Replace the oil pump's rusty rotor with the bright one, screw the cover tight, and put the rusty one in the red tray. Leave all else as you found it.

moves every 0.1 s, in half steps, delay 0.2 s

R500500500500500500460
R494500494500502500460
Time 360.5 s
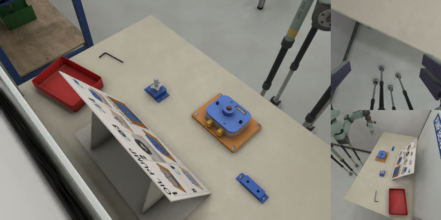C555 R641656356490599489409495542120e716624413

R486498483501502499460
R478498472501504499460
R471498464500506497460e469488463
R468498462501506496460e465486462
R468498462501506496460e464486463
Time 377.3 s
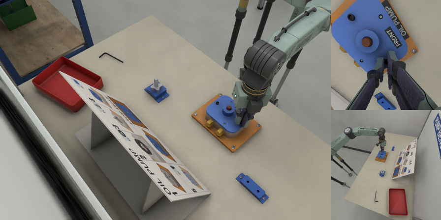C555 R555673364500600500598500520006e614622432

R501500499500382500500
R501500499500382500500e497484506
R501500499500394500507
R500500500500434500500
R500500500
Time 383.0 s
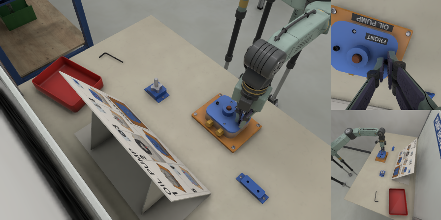C555 R555673364500600500594499465006e614623432

R499500499500384500500
R500500497500386500500e497486506
R501500499500384500500
R501500499499384501500e501486504
R501500499499384501500
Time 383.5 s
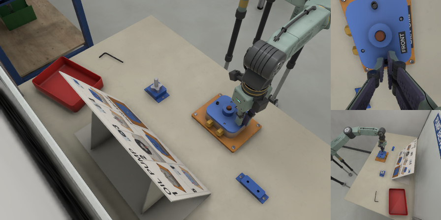C555 R555673364501600500581499558006e613620432

R501500499500392500507e497486506
R500500500500434500500
R500500500500476500500
hold
hold
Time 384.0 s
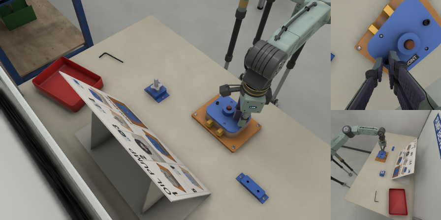C555 R555673364500600500510500599013e612617433

hold
R500500500500550500500
R499500501500598500500e504514496
R499500501500614500500
R499500501500616500500e501510496
R500500500500616500500
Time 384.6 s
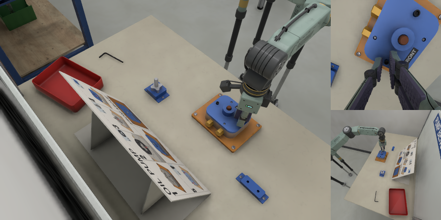C555 R555673364500600500543500590013e613618433

R499500501500616500500e500508497
R499502501500616500500
R499500501500614500500
R501500501500614500500e503510497
R501500501500616500500
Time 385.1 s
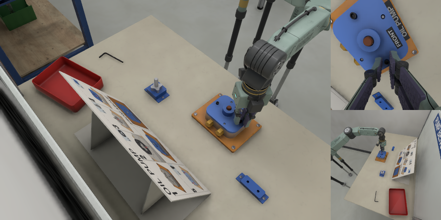C555 R555673364500600500600500492013e614623432

R501500501500614500500e503510497
R501500501500614500500
R501500501500614500500e500504497
R500500500500616500500
R501500499500614500500e501508499
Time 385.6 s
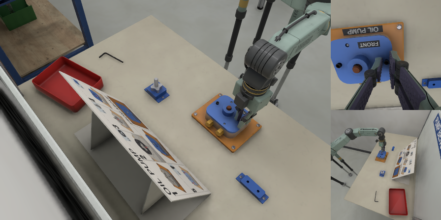C555 R555673364500600500538500408013e615625431

R501502499500616500500
R503500500500616500500e501506499
R500500500500616500500
R500500500500616500500e500504500
R501500499500614500500
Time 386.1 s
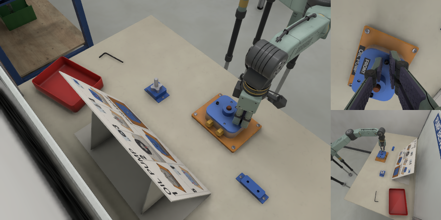C555 R556673364500600500436500423013e615628430

R501500499500614500500
R500500497500616500500e499506499
R499500499499614501500
R499500499500608500494e499500501
R501500499500570500500
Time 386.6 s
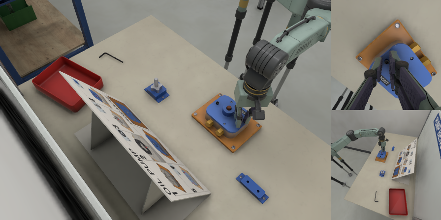C555 R556673364500600500402500520013e615629430

hold
R500500500
hold
hold
R500500500500452500500
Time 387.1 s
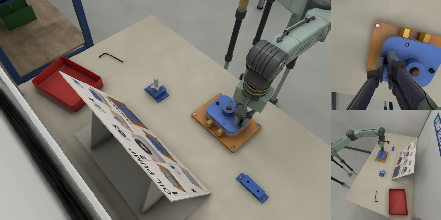C555 R556673364500600500419500558006e615629430

R501500501500404500500
R501500501500386500500e500490500
R500500503500384500500
R499500501500386500500
R499500501500384500500e497490500
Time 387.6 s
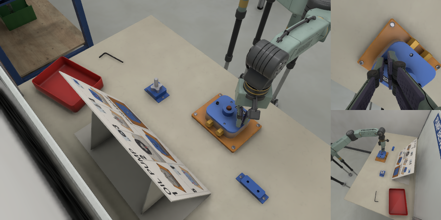C555 R556673364500600500400500505006e615629430

R499500501500384500500
R499500501500386500500e499490501
R499500501500384500500
R499500501500382500500e499490501
R497500500500382500500
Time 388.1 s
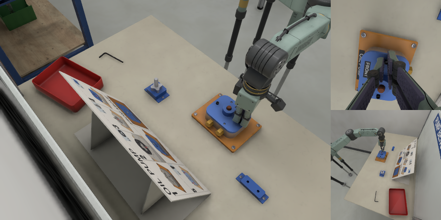C555 R556673364500600500458500409006e615626431

R497500500500382500500e496490501
R497500500500384500500
R497500500500386500500e496488501
R499500499500388500500
R499500499501384501500e499490504
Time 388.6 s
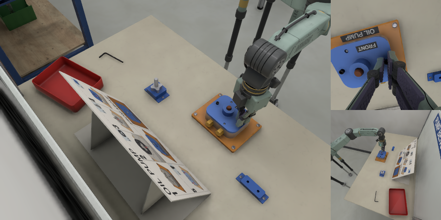C555 R555673364500600500562499422006e614624431

R499500499501384501500
R499500499500384500500e496486504
R499500499500384500500
R500500497500382500500e496484504
R501500499500382500500
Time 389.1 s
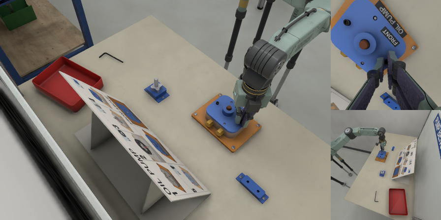C555 R555673364500600500598500518006e613621432

R501500499500388500500
R501500499500384500500e499486504
R500500500500390500507
R500500500500430500500
R500500500500478500500
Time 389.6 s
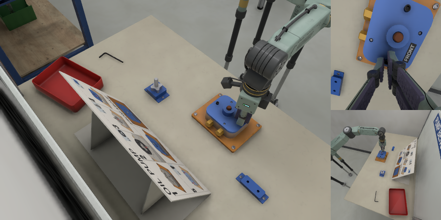C555 R555673363500600500529500596006e613617433

hold
hold
hold
hold
R500500500500548500500e500502500
R499500501500596500500
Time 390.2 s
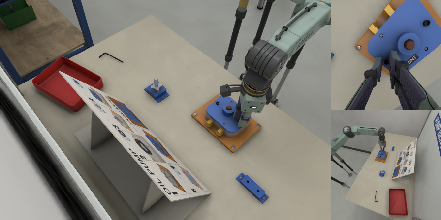C555 R555673363500600500510500600013e613617433

R497500500500614500500e501514496
R500502500500616500500
R499500501500618500500e503512497
R499500501500614500500
R499500501500614500500e501510499
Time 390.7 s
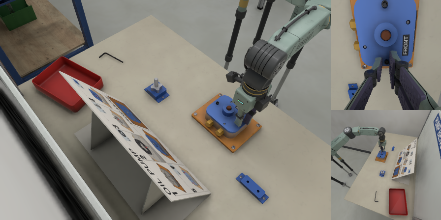C555 R555673364500600500584500554013e613620432

R500502503500614500500
R501500501500614500500e504508499
R501500501500614500500
R501500501500618500500e500506497
R501502501500616500500
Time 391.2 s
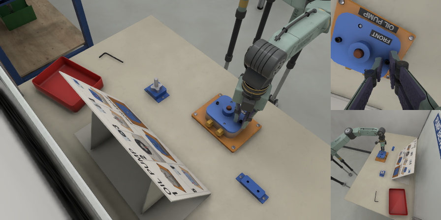C555 R555672364500600500587500451013e614623432

R500498500500616500500
R500500500500616500500e501508499
R503500500500616500500
R503500500500614500500e503506500
R501502499500616500500
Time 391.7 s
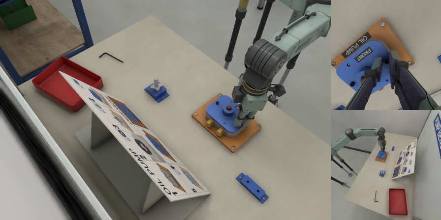C555 R555672364500600500485500401013e615626431

R501500499500616500500e503508500
R500500500500614500500
R501500499500616500500e500504500
R500500497500614500500
R500498497499612501500e497502497
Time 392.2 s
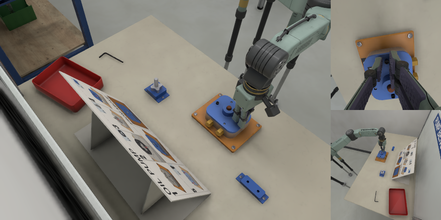C555 R556673364500600500409500458013e615628430

R499500499500618500500
R500500500500610500494
R500500500500566500500
R500502500500522500500
R500500500
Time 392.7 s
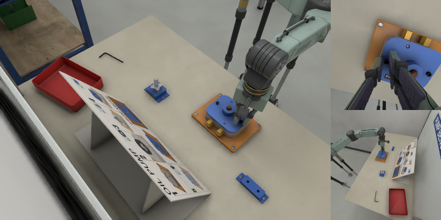C555 R556673364500600500418500557006e614630430

hold
hold
R500500500500452500500e503490503
R500500500500404500500
R500500503500388500500e501490501
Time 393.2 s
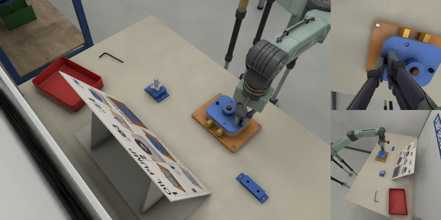C555 R556673364500600500411500546006e614630430

R500500503500384500500
R499500501500382500500
R499500501500384500500e501492501
R499500501500384500500
R499500501500386500500e499488501
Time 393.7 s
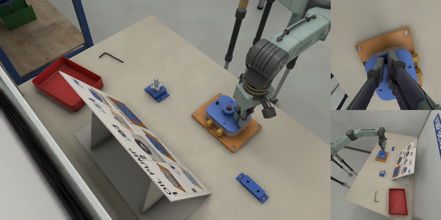C555 R556672364500600500418500443006e615628430

R499500501500384500500
R499500501500384500500e499490501
R497500500500384500500
R497500500500384500500e496490501
R497500500500384500500
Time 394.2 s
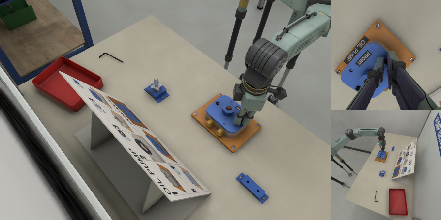C555 R555672364500600499512499401006e615626431

R497500500500384500500e496488501
R499500499500386500500
R499500499501384501500e497490503
R499500499501384501500
R499500499500386500500e494486503
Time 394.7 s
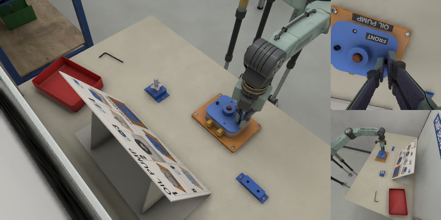C555 R555672364500600500594500466006e614623431

R499500499500386500500
R499500499500384500500
R500500500500386500500e497486503
R500500500500386500500
R501500499500384500500e497484506
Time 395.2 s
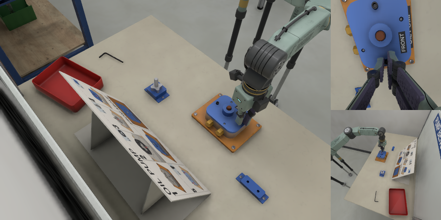C555 R555672364500600500581500559006e613621432

R500500500500392500507
R500500500500434500500
hold
R501500499500496500500
hold
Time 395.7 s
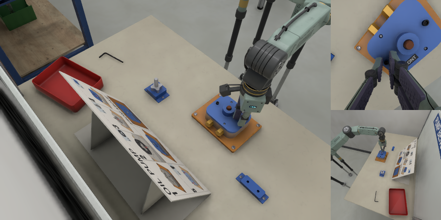C555 R555672364500600500510500599013e612617433

hold
hold
R499500501500548500500
R499500501500598500500e503510497
R500502500500614500500
R499500501500616500500e503510497
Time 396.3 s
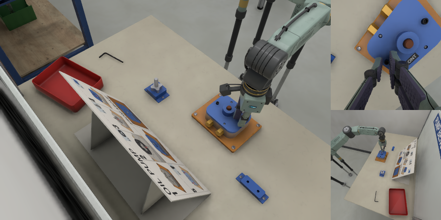C555 R555672364500600500533500594013e613619433

R499500501500614500500
R499500501500614500500e504512499
R501502501500614500500
R500500500500616500500e501508499
R500500500500614500500
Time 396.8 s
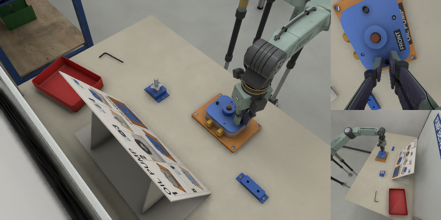C555 R555672364500600500599500513013e614622432

R500500503500616500500e503510497
R501500501500616500500
R501500501500616500500e500504497
R501500501500616500500
R503500500500614500500
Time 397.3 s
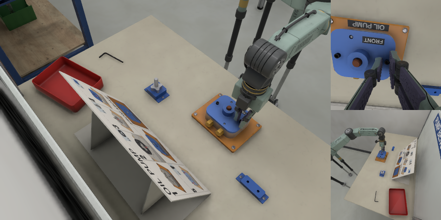C555 R555672364500600500558500418013e614625431

R501500499500616500500e501508499
R500500500500616500500
R500500500500616500500e500504500
R501502499500616500500
R501500499500618500500
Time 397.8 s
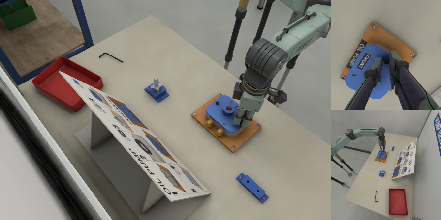C555 R555672364500600500455500411013e615627431

R501500499500614500500e500502500
R501500499500616500500
R501498499500616500500
R499500499500616500500e499506499
R499500499499608501487
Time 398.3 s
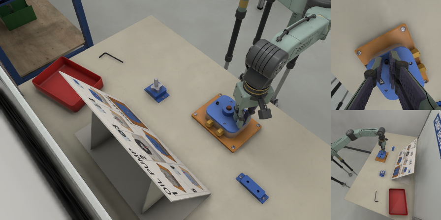C555 R556672364500600500400500499013e614629430

R499500499500566500500
R500502500500524500500
hold
hold
hold
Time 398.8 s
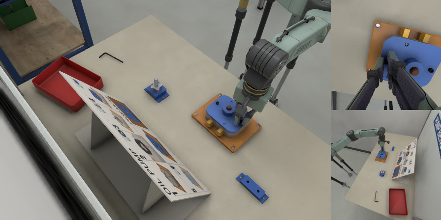C555 R556672364500600500419500559006e614630430

hold
hold
R500500500500452500500e497490500
R499500501500404500500
R499500501500388500500
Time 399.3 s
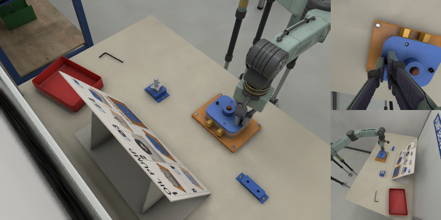C555 R556672364500600500416500555005e614629430

R499500501500388500500e501494501
R499500501500388500500
R499500501500388500500e504492504
R499500501500386500500
R499500501500386500500e500490503
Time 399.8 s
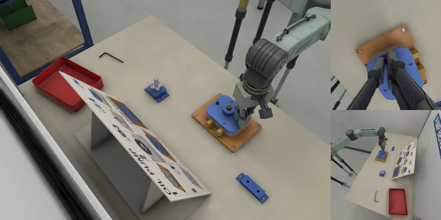C555 R556672364500600500411500455004e615628430

R499500501500388500500
R497500500500386500500e501492504
R497500500500386500500
R497500500500386500500e497488503
R497500500500388500500
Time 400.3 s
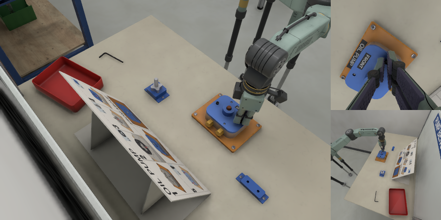C555 R555672364500600500486500401004e615626431

R497500500500388500500e497490503
R499500499500388500500
R499500499500388500500e496488501
R499500499500388500500
R499500499500384500500e497488503
